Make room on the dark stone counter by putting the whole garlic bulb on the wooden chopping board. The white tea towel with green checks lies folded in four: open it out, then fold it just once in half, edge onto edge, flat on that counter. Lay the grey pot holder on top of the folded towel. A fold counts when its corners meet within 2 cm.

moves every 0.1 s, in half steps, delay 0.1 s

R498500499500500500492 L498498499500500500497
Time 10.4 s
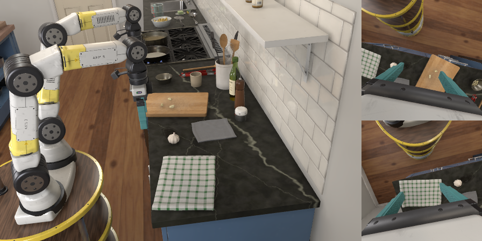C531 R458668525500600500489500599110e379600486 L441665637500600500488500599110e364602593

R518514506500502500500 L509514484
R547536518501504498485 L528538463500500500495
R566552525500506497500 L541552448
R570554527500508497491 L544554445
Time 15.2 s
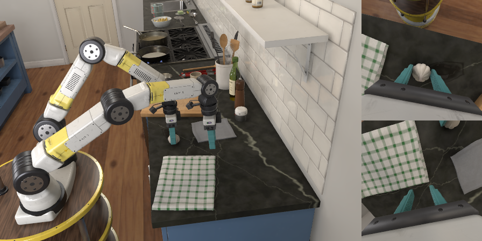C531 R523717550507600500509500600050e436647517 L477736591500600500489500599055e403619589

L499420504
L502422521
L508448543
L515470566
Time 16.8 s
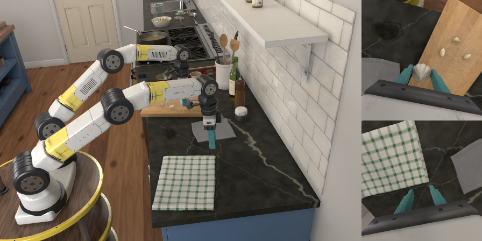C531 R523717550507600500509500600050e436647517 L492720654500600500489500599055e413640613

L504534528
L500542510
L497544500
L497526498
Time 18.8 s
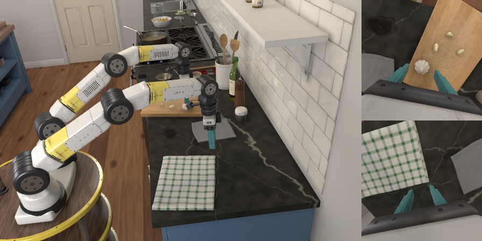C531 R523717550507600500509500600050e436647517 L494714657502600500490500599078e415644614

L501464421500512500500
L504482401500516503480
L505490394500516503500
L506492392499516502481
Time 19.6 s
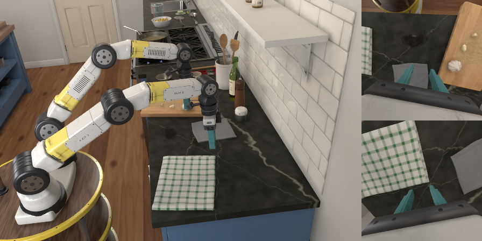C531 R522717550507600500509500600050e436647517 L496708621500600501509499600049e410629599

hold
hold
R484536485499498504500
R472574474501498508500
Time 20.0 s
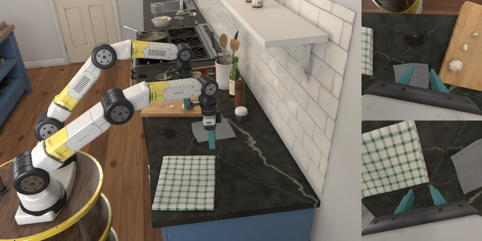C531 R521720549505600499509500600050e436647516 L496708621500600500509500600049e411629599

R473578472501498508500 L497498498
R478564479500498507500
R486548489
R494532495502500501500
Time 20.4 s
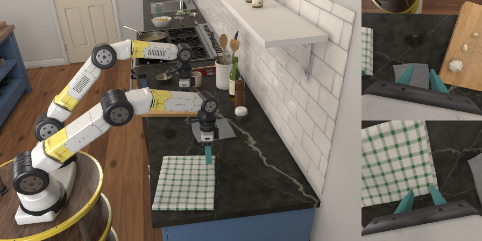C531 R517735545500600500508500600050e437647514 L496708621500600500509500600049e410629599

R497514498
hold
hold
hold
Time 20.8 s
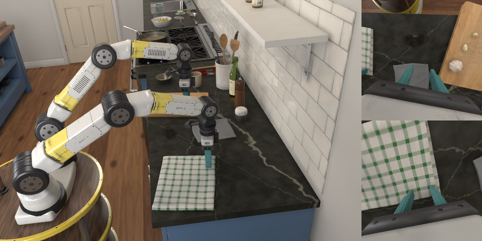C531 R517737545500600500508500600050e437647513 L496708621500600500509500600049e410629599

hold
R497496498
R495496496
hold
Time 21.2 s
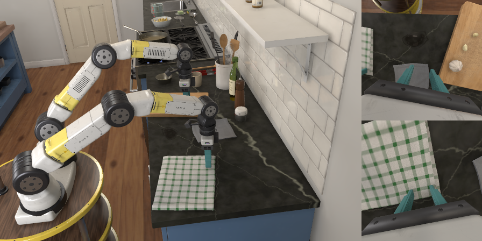C531 R517737545500600500508500600050e437647513 L496708621500600500509500600049e410629599

hold
hold
hold
R497496498500500500490
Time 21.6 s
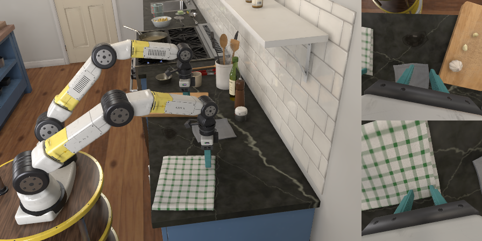C531 R517737545500600500508500600050e437647513 L496708621500600500509500600049e410629599

hold
R497498498500500500480
hold
R498500499500500500490
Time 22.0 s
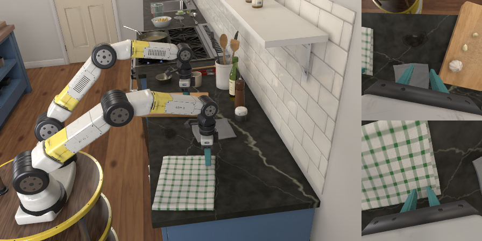C531 R517736545500600500508500600030e437647513 L496708621500600500509500600049e410629599

hold
R497498498500500500490
hold
R498498499500500500490
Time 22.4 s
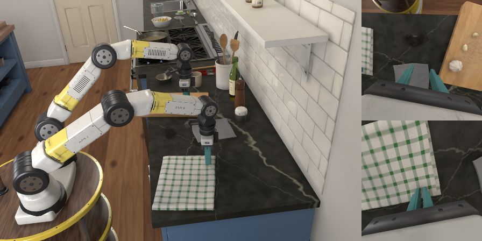C531 R517736545500600500508500600010e437647513 L496708621500600500509500600049e410629599

R498498499
hold
hold
hold
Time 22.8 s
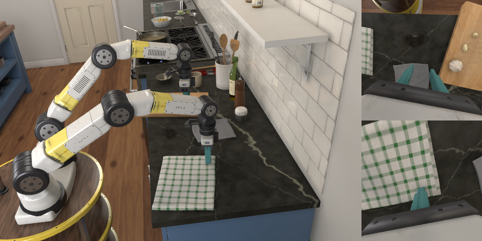C531 R517736545500600500508500600000e437647513 L496708621500600500509500600049e410629599

hold
R498482499501500498510
R498468499501500498524
R497472498
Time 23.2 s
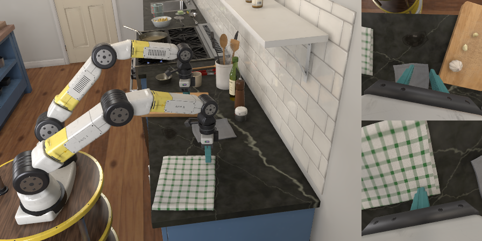C531 R517733545500600500508500600006e436646513 L496708621500600500509500600049e410629599

R497484498500500500539
R497486498
R497486498500500500505
R498506499
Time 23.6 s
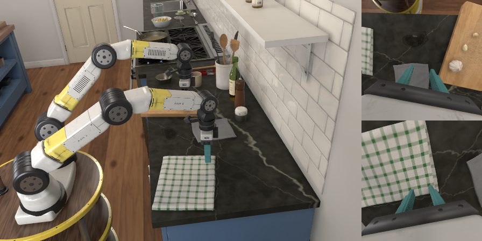C531 R517730545500600500508500600049e435645513 L496708621500600500509500600049e410629599

R498528499
R497534498
R497524498500500500490
R497512498
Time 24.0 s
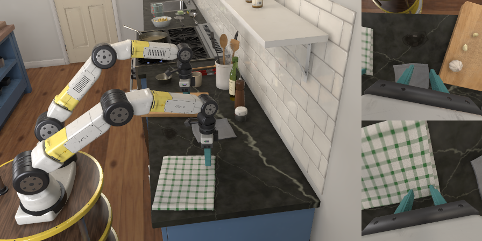C531 R517736545500600500508500600049e436647513 L496708621500600500509500600049e410629599

R497504498500500500480
hold
R498498499500500500487
hold
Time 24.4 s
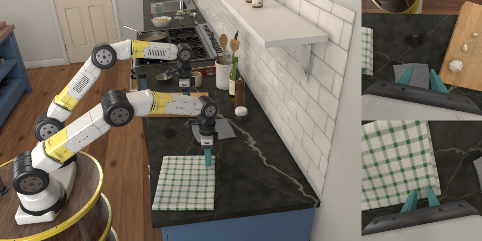C531 R517737545500600500508500600020e437647513 L496708621500600500509500600049e410629599

R496498499500500500490
R497498498
R500498497500500500491
R497498498
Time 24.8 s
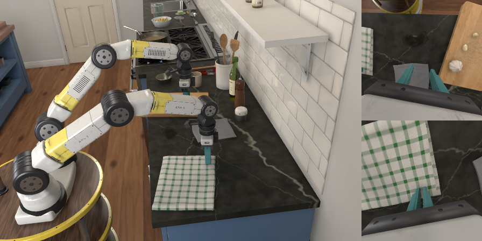C531 R517737545500600500508500600000e437647513 L496708621500600500509500600049e410629599

hold
hold
R500500497
hold
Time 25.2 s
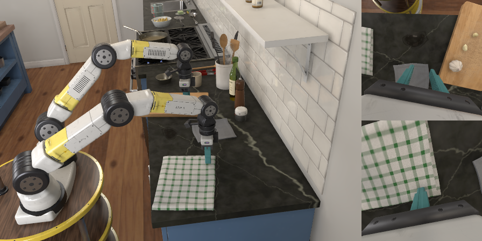C531 R517736545500600500508500600000e437647513 L496708621500600500509500600049e410629599

R498498499
hold
hold
R497482498501500498510
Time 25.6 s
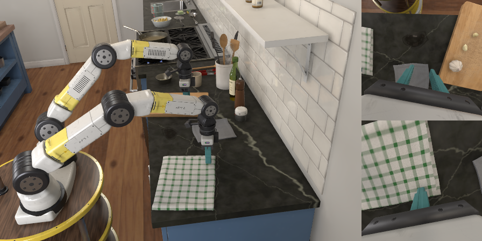C531 R517737545500600500508500600000e437647513 L496708621500600500509500600049e410629599

R497468498501500498524
R497472498
R498484499500500500540
R498484499500500500540
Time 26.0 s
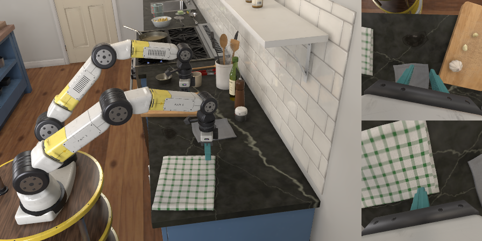C531 R517732545500600500508500600000e436645513 L496708621500600500509500600049e410629599

R497486498500500500539
R497506498
R497528498
R497534498
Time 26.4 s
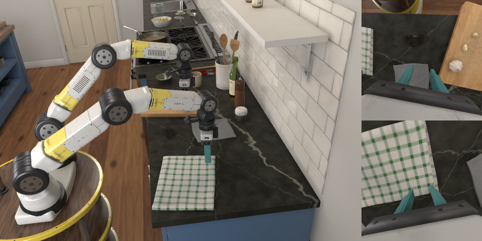C531 R517733545500600500507500600049e436646513 L496708621500600500509500600049e410629599

R497526498500500500490
R497512498
R497502498500500500480
hold
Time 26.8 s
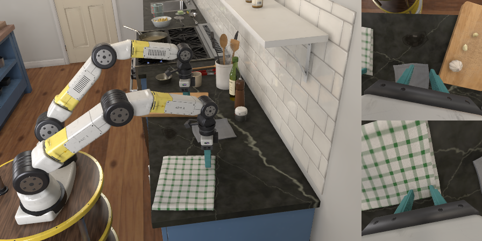C531 R517737545500600500508500600039e436647513 L496708621500600500509500600049e410629599

R498500499500500500481
hold
R497498498500500500490
hold
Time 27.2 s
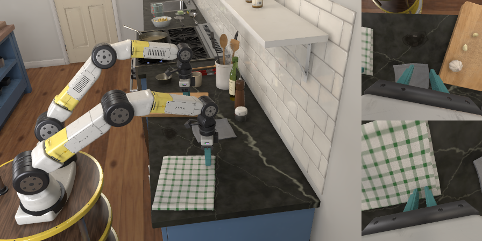C531 R517737545500600500508500600010e437647513 L496708621500600500509500600049e410629599

R498498499500500500490
hold
R496498499
R497498498
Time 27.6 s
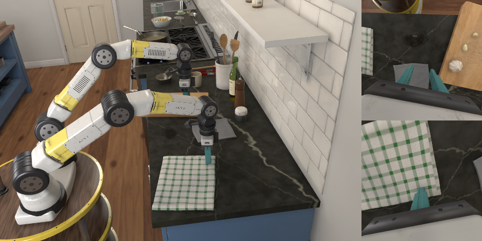C531 R517737545500600500508500600000e437647513 L496708621500600500509500600049e410629599

hold
hold
R498498499
hold
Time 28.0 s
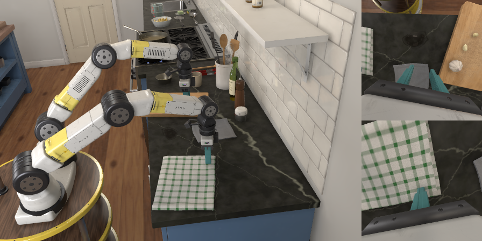C531 R517737545500600500508500600000e437647513 L496708621500600500509500600049e410629599

hold
R497498498500500500540
R497498498500500500540
R498498499501500498540
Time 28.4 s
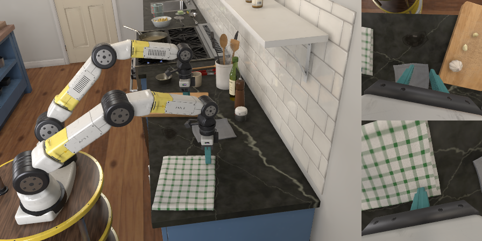C531 R517737545500600500508500600000e437647513 L496708621500600500509500600049e410629599

R498498499501500498540
R497498498500500500532
hold
R498500499500500500507
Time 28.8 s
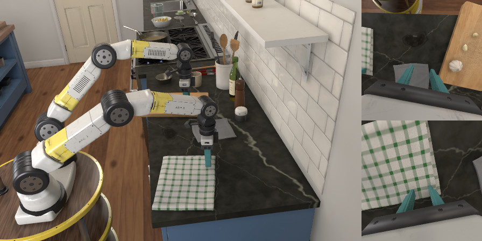C531 R517737545500600500508500600042e437647513 L496708621500600500509500600049e410629599

R498504499
R497508498
R497506498
hold
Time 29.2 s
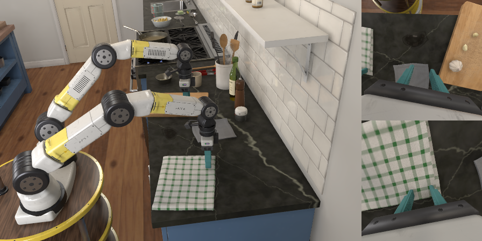C531 R517738545500600500508500600049e437647513 L496708621500600500509500600049e410629599

hold
hold
R497500498500500500490
hold
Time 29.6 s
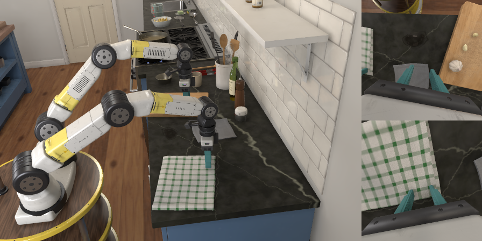C531 R517738545500600500508500600049e437647513 L496708621500600500509500600049e411629599

R494502498500500500490
R497502498
R498500499500500500490
R497500498500500500490
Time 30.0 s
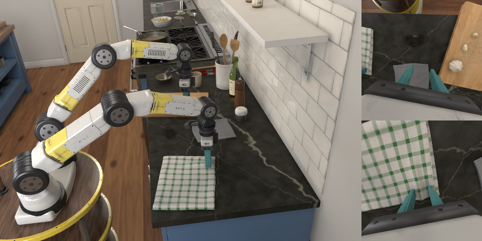C531 R517738545500600500508500600039e437647513 L496708621500600500509500600049e411629599

R497500498500500500490
hold
hold
R497500498500500500490
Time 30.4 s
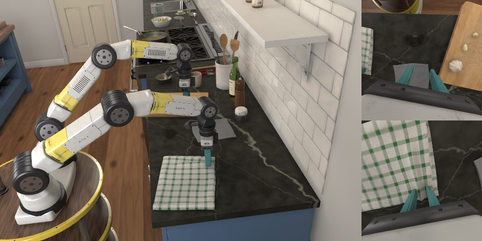C531 R517738545500600500508500600030e437647513 L496708621500600500509500600049e411629599

R497500498500500500490
R498500499500500500490
R498500499500500500490
R498500499500500500490
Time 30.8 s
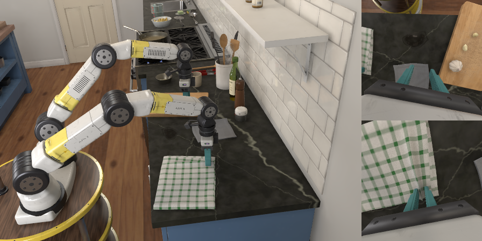C531 R517738545500600500508500600020e437647513 L496708621500600500509500600049e410629599

hold
R497500498500500500495
R497500498500500500495
R498500499500500500495
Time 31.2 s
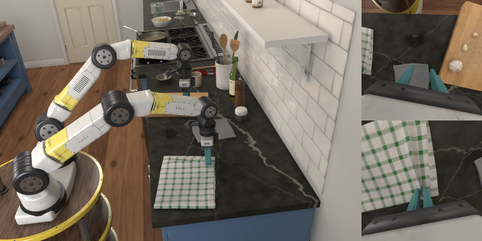C531 R517738545500600500508500600010e437647513 L496708621500600500509500600049e411629599

hold
hold
hold
hold
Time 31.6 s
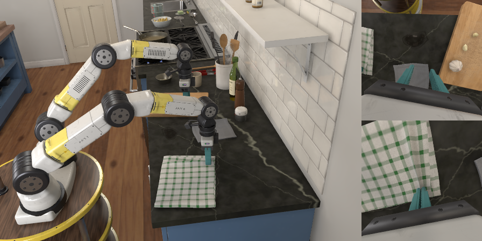C531 R517738545500600500508500600003e437647514 L496708621500600500509500600049e411629599

hold
hold
hold
R495494496
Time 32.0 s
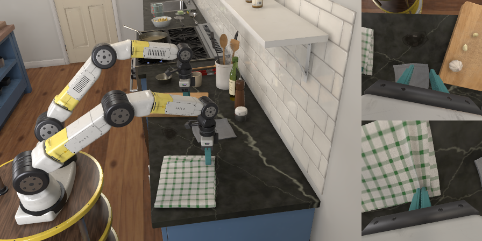C531 R517738545500600500508500600003e437647514 L496708621500600500509500600049e411629599

R486466482
R475440464
R462448447
R452476437
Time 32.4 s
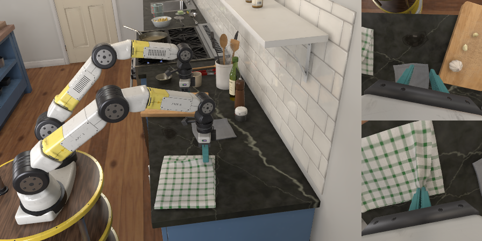C531 R513730540500600500508500600003e434641510 L496708621500600500509500600049e410629599

R447500428
R446512425500500500516
R452514437
R463508452500500500540
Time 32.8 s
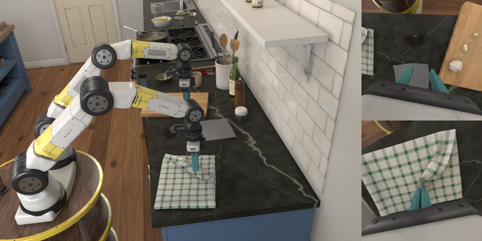C531 R502730524501600500508500600003e425628501 L496708621500600500509500600049e411629599

R480492477499500502540
R494474501499500502540
R506454522500500500530
R517444538
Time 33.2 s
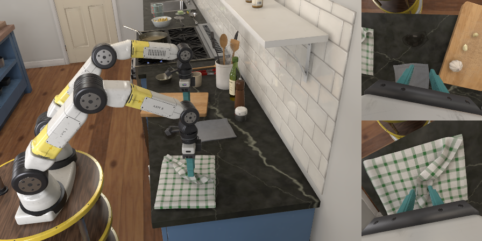C531 R499726522500600500508500600044e421623498 L496708621500600500509500600049e411629599

R532458554
R548482566
R558496573
R558500573500500497500
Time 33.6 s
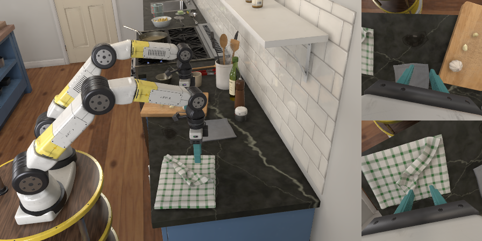C531 R508720534500600500508500600049e425629504 L496708621500600500509500600049e411629599

R556500572
R553500567
R533500542
R511500516
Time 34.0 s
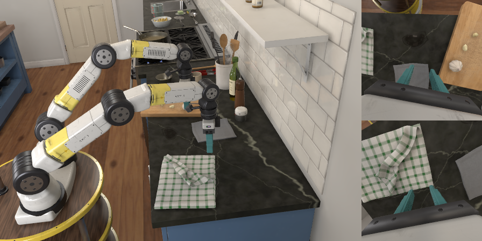C531 R520720549501600499508501600049e436648516 L496708621500600500509500600049e410629599

hold
hold
R498500496
hold
